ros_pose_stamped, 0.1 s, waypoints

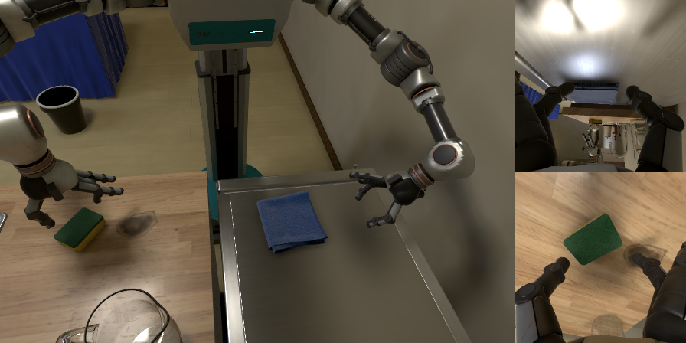R 576 -446 1005, -1 2 -100, -45 89 2, 84, tips 0 -51 145, 23 101 131, 0 50 147, -23 100 132. L 661 271 923, -7 -59 -81, 99 -12 0, 69, tips 0 44 145, 23 -103 129, 0 -42 146, -23 -103 129. Base. Camera 1025 -161 1578, -63 19 -75, 23 97 6
right_pose: {position: {x: 0.5758, y: -0.4457, z: 1.0054}, orientation: {x: 0.230, y: -0.973, z: -0.010, w: 0.003}}
right_gripper: {position: 0.0838}
right_thumb: {thumb_x: 0.0000, thumb_y: -0.0514, thumb_z: 0.1451}
right_index: {index_x: 0.0230, index_y: 0.1009, index_z: 0.1308}
right_middle: {middle_x: 0.0000, middle_y: 0.0501, middle_z: 0.1468}
right_ring: {ring_x: -0.0230, ring_y: 0.0998, ring_z: 0.1317}
left_pose: {position: {x: 0.6612, y: 0.2710, z: 0.9234}, orientation: {x: 0.712, y: 0.630, z: -0.231, w: 0.207}}
left_gripper: {position: 0.0691}
left_thumb: {thumb_x: 0.0000, thumb_y: 0.0444, thumb_z: 0.1450}
left_index: {index_x: 0.0230, index_y: -0.1026, index_z: 0.1293}
left_middle: {middle_x: 0.0000, middle_y: -0.0424, middle_z: 0.1465}
left_ring: {ring_x: -0.0230, ring_y: -0.1027, ring_z: 0.1287}
base: {forward: 0.0000, left: 0.0000, turn_left: 0.000}

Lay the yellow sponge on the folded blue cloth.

right_pose: {position: {x: 0.5759, y: -0.4487, z: 1.0044}, orientation: {x: 0.101, y: -0.995, z: -0.009, w: -0.002}}
right_gripper: {position: 0.0841}
right_thumb: {thumb_x: 0.0000, thumb_y: -0.0521, thumb_z: 0.1454}
right_index: {index_x: 0.0230, index_y: 0.1030, index_z: 0.1294}
right_middle: {middle_x: 0.0000, middle_y: 0.0500, middle_z: 0.1469}
right_ring: {ring_x: -0.0230, ring_y: 0.1036, ring_z: 0.1280}
left_pose: {position: {x: 0.6612, y: 0.2711, z: 0.9236}, orientation: {x: 0.712, y: 0.630, z: -0.231, w: 0.207}}
left_gripper: {position: 0.0693}
left_thumb: {thumb_x: 0.0000, thumb_y: 0.0440, thumb_z: 0.1449}
left_index: {index_x: 0.0230, index_y: -0.1025, index_z: 0.1294}
left_middle: {middle_x: 0.0000, middle_y: -0.0427, middle_z: 0.1465}
left_ring: {ring_x: -0.0230, ring_y: -0.1028, ring_z: 0.1286}
base: {forward: -0.0004, left: 0.0001, turn_left: 0.000}
